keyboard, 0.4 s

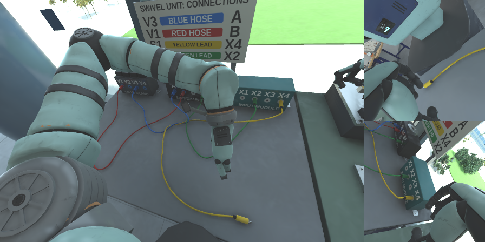R 369 271 273, 0 100 0, -43 0 90, 23, tips 14 15 91, 14 64 92, 6 37 62. L 51 362 158, 9 100 -3, -1 3 100, 23, tips 14 -15 91, 13 -64 92, 5 -36 62. Base. Head 36 39. Camera 456, -10 75 65, 99 14 0

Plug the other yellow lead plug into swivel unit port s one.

R> d1 s1 L> d40 f18 s82 i2 e16
